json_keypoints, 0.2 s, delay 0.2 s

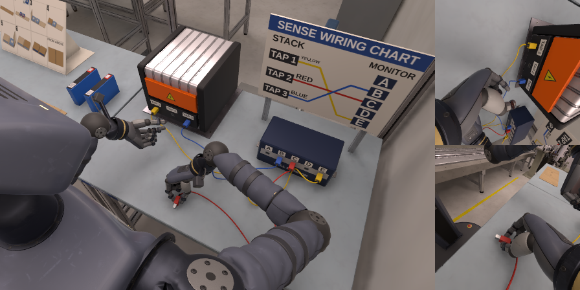R 332 25 869, -34 -7 -94, -21 98 0, 2, tips 16 35 124, 16 60 125, 7 44 67, -10 42 59, -21 40 54. L 486 167 991, 77 -62 -15, -4 -29 96, 14, tips 15 -27 124, 15 -67 125, 6 -44 75, -10 -40 66, -22 -39 59. Base. Camera 35 -267 1692, 53 27 -80, 46 -89 1
{"right": {"points": [372.5, 33.6, 981.9, 334.1, 14.4, 869.3, 329.5, 36.0, 869.4], "thumb": [15.5, 34.6, 124.0], "index": [15.8, 59.5, 125.1], "middle": [6.6, 43.8, 66.6], "ring": [-10.0, 41.5, 59.1], "little": [-21.2, 40.5, 53.5]}, "left": {"points": [393.8, 240.8, 1008.8, 485.7, 161.9, 1006.6, 487.1, 171.5, 974.5], "thumb": [15.4, -26.6, 124.2], "index": [15.4, -66.6, 125.4], "middle": [6.1, -43.8, 74.6], "ring": [-10.1, -40.4, 66.0], "little": [-21.6, -39.0, 59.2]}, "base": [0.0, 0.0, 0.000]}

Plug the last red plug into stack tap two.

{"right": {"points": [372.4, 37.5, 979.8, 334.8, 17.3, 867.2, 329.6, 36.6, 867.3], "thumb": [16.5, 45.6, 121.0], "index": [17.8, 48.5, 122.0], "middle": [6.6, 44.9, 64.2], "ring": [-10.0, 42.5, 57.1], "little": [-21.2, 41.5, 51.4]}, "left": {"points": [393.7, 240.7, 1008.9, 485.6, 161.7, 1006.9, 487.0, 171.5, 974.3], "thumb": [15.4, -26.1, 124.4], "index": [15.1, -67.1, 125.3], "middle": [6.0, -43.6, 74.4], "ring": [-10.2, -40.1, 65.4], "little": [-20.9, -39.2, 59.1]}}
